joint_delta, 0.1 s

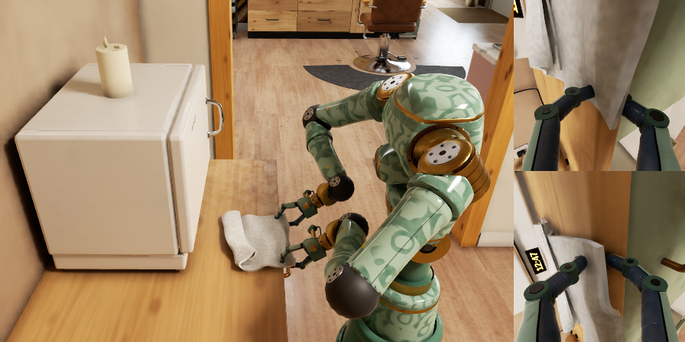R joints 58 42 -112 133 -15 -93 -74, 315 -92 880, 82 0 -58, -58 1 -82, 14, tips 0 -14 97, 0 10 97. L joints 59 37 -112 133 -13 -98 107, 314 70 885, 82 0 -57, -57 0 -82, 2, tips 0 7 94, 0 -6 95. Torso joints 418. Camera 379 851 1603, 0 -85 -52, -100 0 0

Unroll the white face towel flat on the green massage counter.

R501501501504501497498487t500506500i500495500 L501501501505502496498498t500485491i500526482
